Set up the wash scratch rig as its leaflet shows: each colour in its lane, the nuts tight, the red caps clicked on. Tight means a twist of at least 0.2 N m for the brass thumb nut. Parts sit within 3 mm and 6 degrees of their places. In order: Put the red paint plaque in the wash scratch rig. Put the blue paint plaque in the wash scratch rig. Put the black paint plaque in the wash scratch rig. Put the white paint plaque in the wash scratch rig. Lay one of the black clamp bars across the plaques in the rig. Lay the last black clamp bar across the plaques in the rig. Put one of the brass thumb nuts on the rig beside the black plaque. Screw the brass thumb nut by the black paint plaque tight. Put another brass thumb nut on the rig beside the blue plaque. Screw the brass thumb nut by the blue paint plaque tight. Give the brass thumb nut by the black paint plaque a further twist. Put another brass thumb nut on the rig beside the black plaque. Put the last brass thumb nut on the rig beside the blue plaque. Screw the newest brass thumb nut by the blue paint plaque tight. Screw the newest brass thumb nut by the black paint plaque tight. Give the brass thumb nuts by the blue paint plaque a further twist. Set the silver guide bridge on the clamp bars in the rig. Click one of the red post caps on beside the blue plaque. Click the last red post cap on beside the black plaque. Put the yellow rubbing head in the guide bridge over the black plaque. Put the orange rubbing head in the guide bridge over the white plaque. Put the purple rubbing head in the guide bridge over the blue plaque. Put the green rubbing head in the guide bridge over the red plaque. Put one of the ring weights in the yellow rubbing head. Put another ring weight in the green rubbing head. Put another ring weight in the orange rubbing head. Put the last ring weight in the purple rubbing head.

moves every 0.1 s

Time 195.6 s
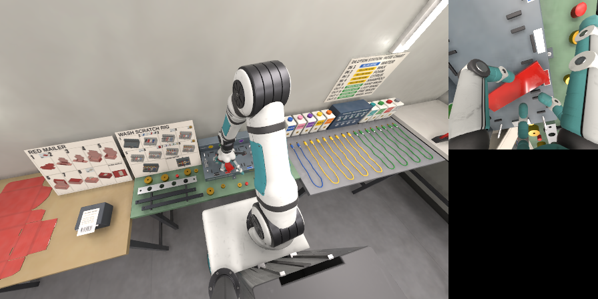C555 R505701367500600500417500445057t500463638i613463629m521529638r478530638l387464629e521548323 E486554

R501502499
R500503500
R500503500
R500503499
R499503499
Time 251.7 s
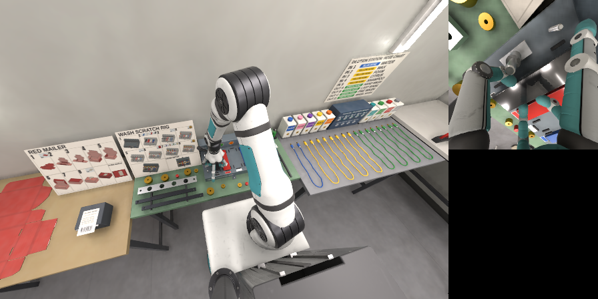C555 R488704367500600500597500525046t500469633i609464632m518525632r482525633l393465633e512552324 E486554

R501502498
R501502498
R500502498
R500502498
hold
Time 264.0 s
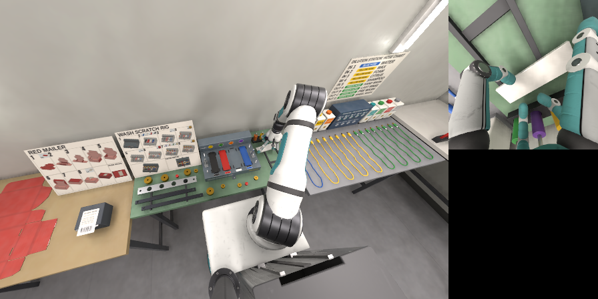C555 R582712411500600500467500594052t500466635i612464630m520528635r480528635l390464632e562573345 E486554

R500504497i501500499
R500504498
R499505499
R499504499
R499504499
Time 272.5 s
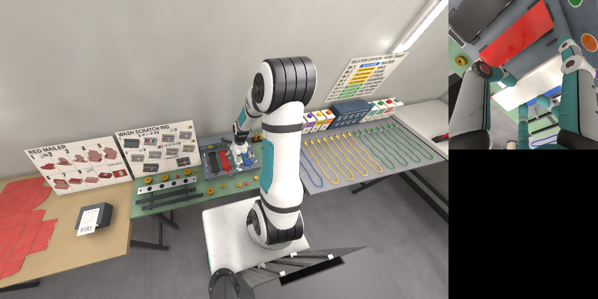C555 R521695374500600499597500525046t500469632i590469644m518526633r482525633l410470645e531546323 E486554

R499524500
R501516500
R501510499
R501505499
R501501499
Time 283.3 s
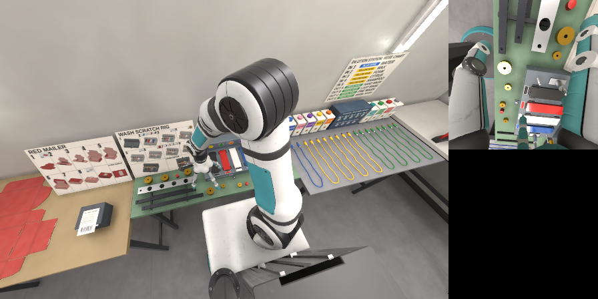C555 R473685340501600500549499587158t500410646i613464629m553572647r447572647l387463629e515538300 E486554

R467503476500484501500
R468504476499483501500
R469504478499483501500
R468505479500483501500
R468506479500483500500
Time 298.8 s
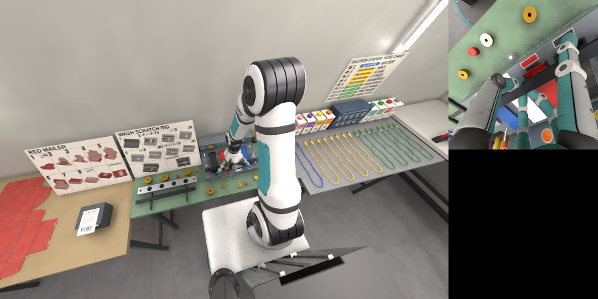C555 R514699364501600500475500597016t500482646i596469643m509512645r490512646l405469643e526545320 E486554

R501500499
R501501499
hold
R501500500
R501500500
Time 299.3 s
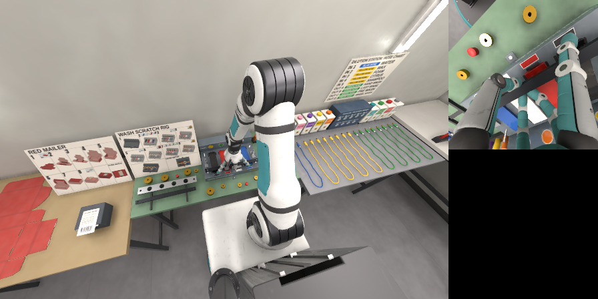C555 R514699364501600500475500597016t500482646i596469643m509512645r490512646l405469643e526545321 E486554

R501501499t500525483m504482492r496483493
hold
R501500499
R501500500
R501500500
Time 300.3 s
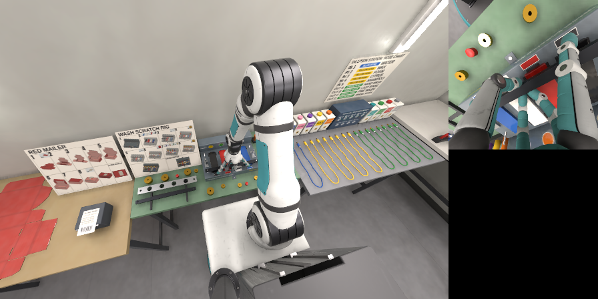C555 R514701364501600500475500597017t500483646i596469643m510512646r490512646l405469643e526546322 E486554

hold
R501500499
R502500499
R502500499
R501500499
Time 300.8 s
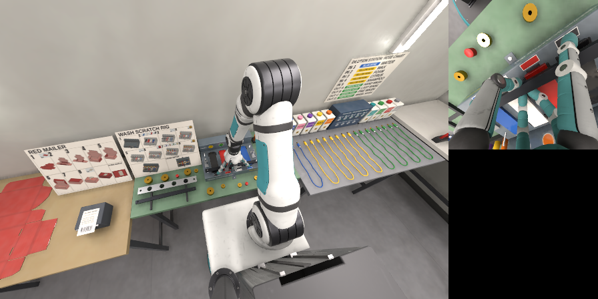C555 R514702364501600500475500597017t500483646i596469643m510512646r490512646l405469643e526546323 E486554

R501501499
R501501499500500501500
hold
R501500500
R501500500
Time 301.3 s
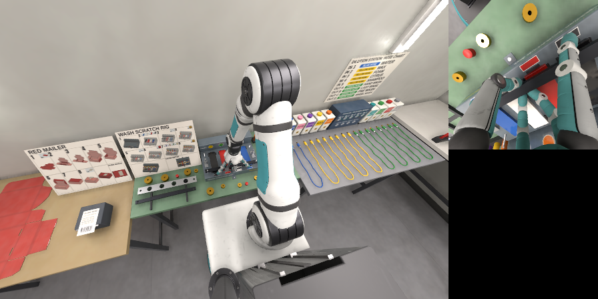C555 R514702364500600500475500597017t500483646i596469643m510512646r490512646l405469643e526547323 E486554

R501500499
R501501499
hold
R501501499
hold
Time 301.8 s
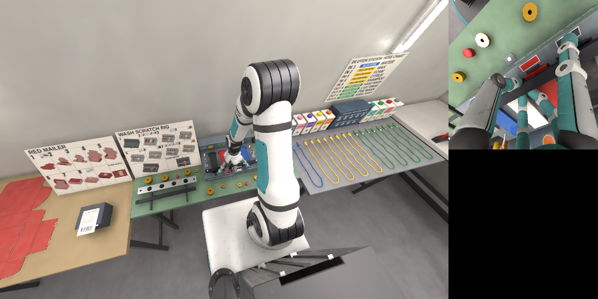C555 R514703364500600500475500597017t500482646i596469643m510512646r490512646l405469643e526547323 E486554

R501501499500500499500
R501500499501500499500
hold
R501499499
R501499499499500500500
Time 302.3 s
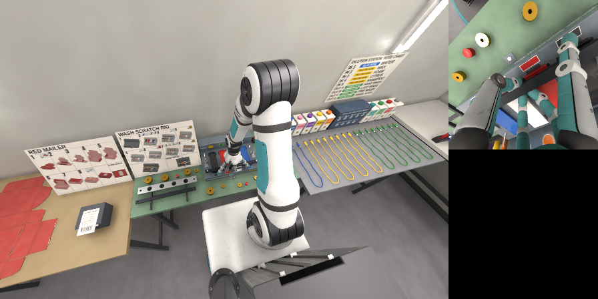C555 R514702364501600501475499597017t500482646i596469643m510512645r490512646l405469643e525547323 E486554

hold
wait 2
Rt500517490i502499498m499489495r501490496l497499498
R501499500t500504498i501500500m500497499r500497499l499500500
Rt500499500m501500500r499500500
Ri501500499m501500500r499500500
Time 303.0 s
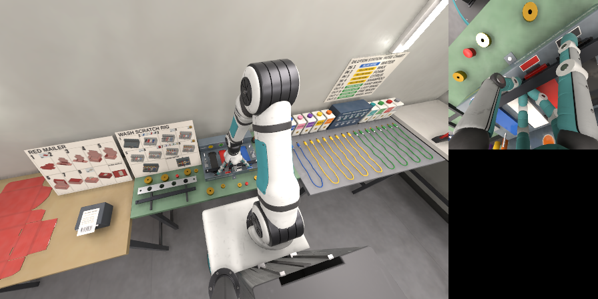C555 R514702364501600500475500597018t500481647i595469643m510513646r490513646l405470643e525547323 E486554

R501499499t500500499m501501500r499501500
Rt500500499i499500501m502501500r498501500l501500500
Rt500497499i504499498m504504500r496505500l497499498
Rt500496500m504504500r495505500l498499499
Rt500497500r497504500l499500500
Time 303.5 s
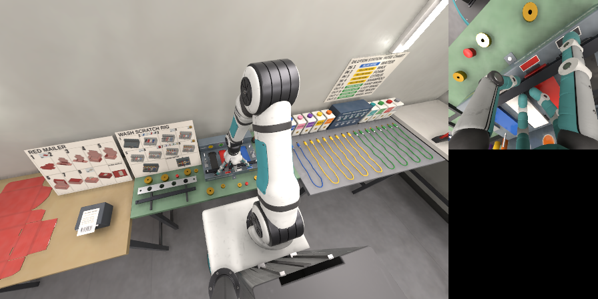C555 R514702364501600500475500597027t500477646i598468641m513516646r487516646l403469642e525547323 E486554

Rt500499500i508497494l492497494
Rl489496492
R501498499i506498495m500501500l491497493
Rt500500501i505499496m500501501l492497493
R501498499i506498495l493498494
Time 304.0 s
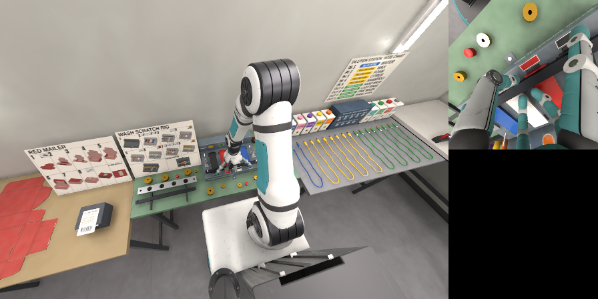C555 R514702364501600500475500597031t500476646i605466636m514518646r485518646l393465635e525547323 E486554

R501497499i507498494r501501500
R501495499i505498495
R501494499l499499499
R501491499
R500486498
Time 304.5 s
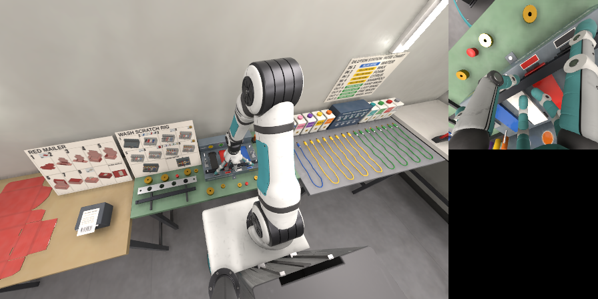C555 R514700364501600500475500597031t500476647i610464632m514519647r486519646l388463630e526545321 E486554

R499481498i503499498
R498481498
R499489499i504499496
Ri502500498
hold
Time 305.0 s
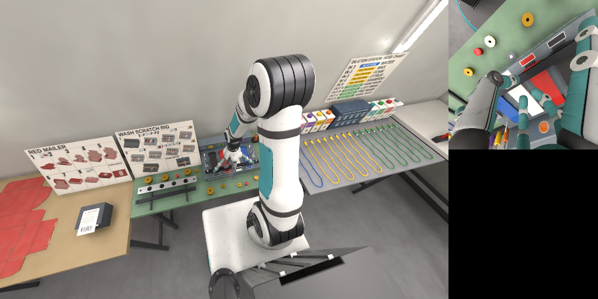C555 R513693364501600500475500597031t500476647i612463629m514519647r486519646l388463629e527542315 E486554

hold
R495498496
R487497492501500501500
R477496487502500501500
R470495484
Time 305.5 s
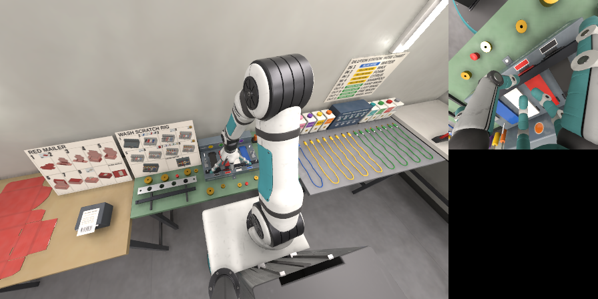C555 R507692361500600502475498597031t500476647i612464629m514519647r486519646l388463629e525541312 E486554

R465494481501500501500
R463494479502501501500
R461494477502501501500
R461495476502500502500
R461498476
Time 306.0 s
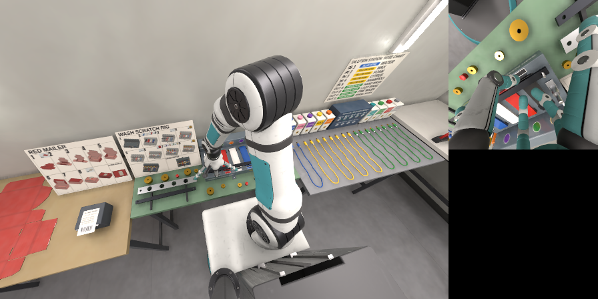C555 R486689349500600505476495597031t500476647i612464629m514519647r486519646l388463629e517539304 E486554

R461500476502500501500
R461500476502500501500
R461499476502500502500
R461499474502500502500
R461500473502500501500
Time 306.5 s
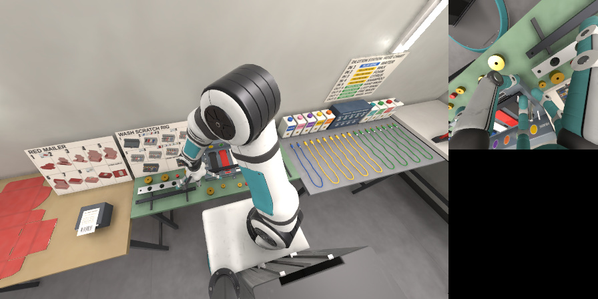C555 R465689336498600510476490597031t500476647i612464629m514519647r486519646l388463629e508540298 E486554

R462503473502500501500
R462505474
R462504474502499502500
R462502474
R463501474502500501500
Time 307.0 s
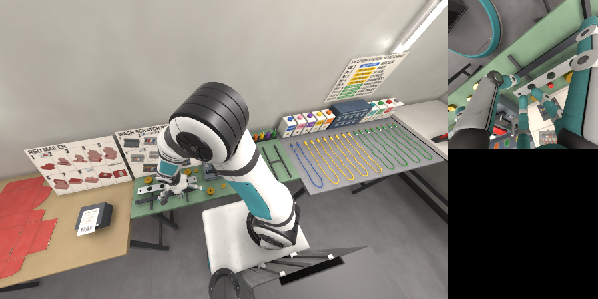C555 R443691322497599514476486596031t500476647i612464629m514519647r486519646l388463629e496544292 E486554

R464502474502500501500
R469501478502500501500
R476501484501500501500
R484500489
R490499493500500501500
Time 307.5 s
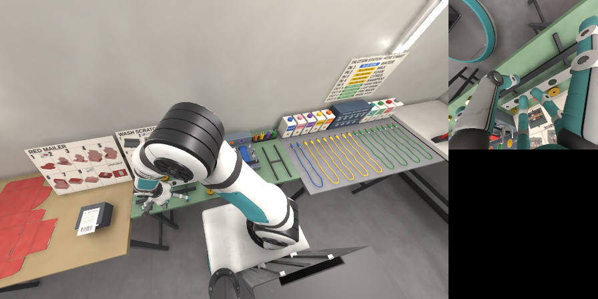C555 R428692312496599517476483596031t500476647i612464629m514519647r486519646l388463629e488548287 E486554

R495499496
hold
hold
hold
hold
R500502502t500502500m499499500r500499501
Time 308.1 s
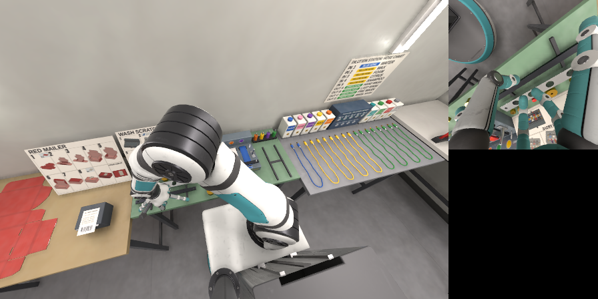C555 R426693311496599517476483596031t500476647i612464629m514519647r486519646l388463629e488548286 E486554

R498505505t500504499m498498499r501499500
R495510508t500501500m499499500
R494513510500499500500
R494515511t500499500
R494516512
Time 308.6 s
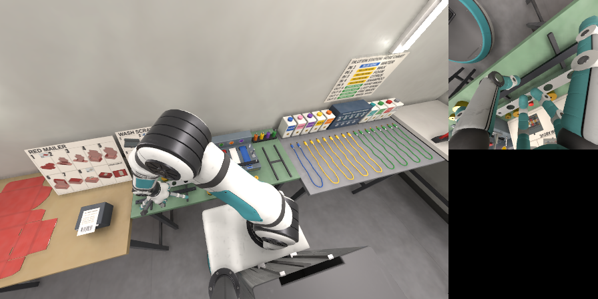C555 R423699316496599517476483595029t500478647i612464629m513518647r487518646l388463629e483553289 E486554

R494517512501499501500
R494517512
R495515509
R496513506
R498510503
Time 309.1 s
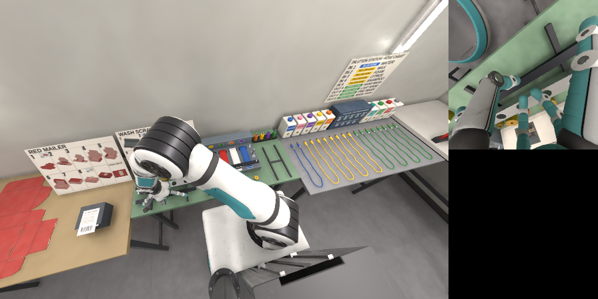C555 R420708321496598517475482595028t500478647i612464629m513518647r487518646l388463629e476561293 E486554

R499506501
R500502500
hold
hold
R502500500
R501501500
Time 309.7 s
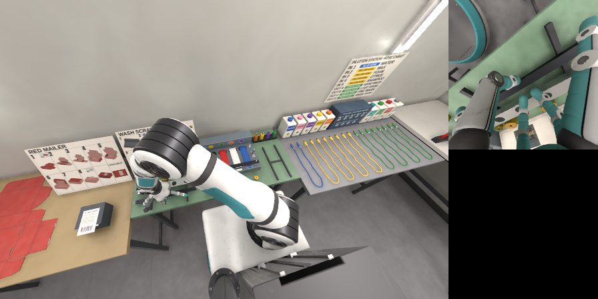C555 R419710321495598517475482595028t500478647i612464629m513518647r487518646l388463629e475562294 E486554

R501503500
R501504500
R501505500
R500506500499500500500
R500506500
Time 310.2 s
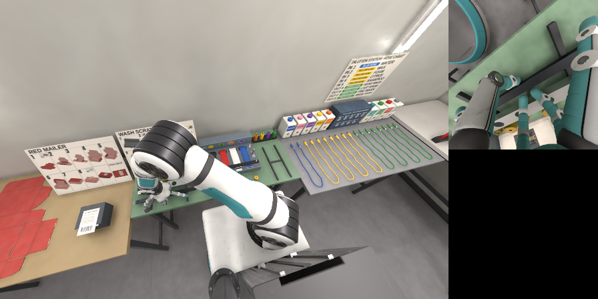C555 R419713322496599516475483595028t500478647i612464629m513518647r487518646l388463629e474564295 E486554

R500505500
R500503500
R501502500
R501501500
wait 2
Rt500502501m497497500r501497501
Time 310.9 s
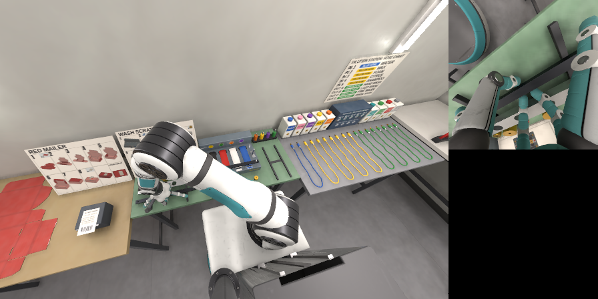C555 R419715322496599516475483595028t500479646i612464629m513518647r487518646l388463629e473566295 E486554

Rt500504501m497496500r502496501
R501500500m497495500r503496500
Rt500501500m497495499r504495499
Rt500501499m499498499r502498499
Rt500509495i498500502m495493495r504493496l501501501
Rt500517490i495501505m491488491r508488492l504502504
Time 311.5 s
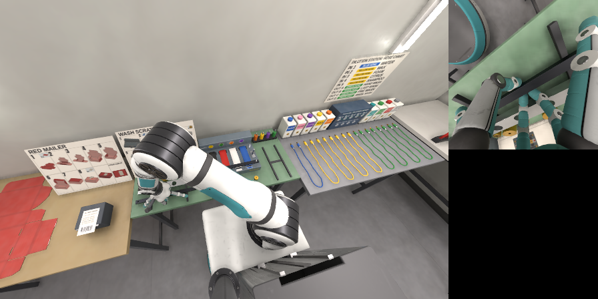C555 R419715322496599516475483595020t500481646i612464629m510514647r490514647l388463630e473566295 E486554

Rt500522487i494502505m489484489r510484489l507503506
Ri494502505m491484490l506502505
Ri494502505m493484490r507485490l506502505
Ri494502505l506502505
Ri494502504m494484491r506484491l506502505
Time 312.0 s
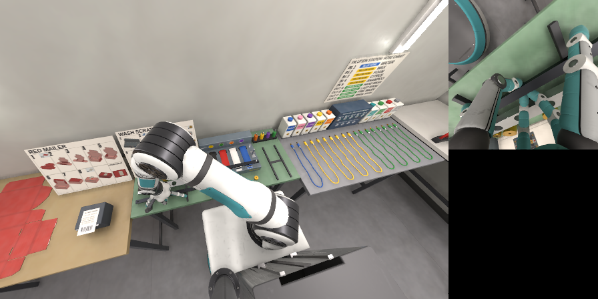C555 R419715322496599516475483595016t500483646i603466638m507513645r492513645l395466637e473566295 E486554

Ri494502504l506502504
hold
Ri494502503m495484491r505484491
Ri494502503l505501503
Rt500521487i494502503m496483491l507502504
Ri493502504
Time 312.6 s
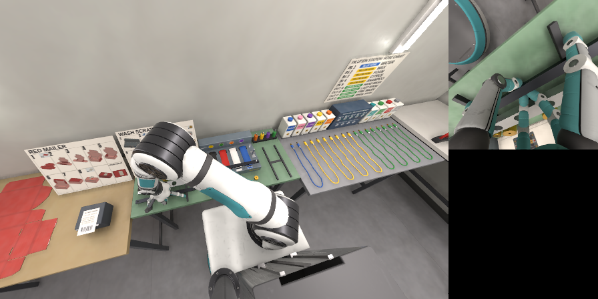C555 R419715322496599516475483595016t500483646i597469641m507513646r492513646l401468640e473566295 E486554

Rr504484491l506502503
R502496500m496483491l505502503
R501490500
R502482500t500521487m497483491r504483491l504501502
R502473500
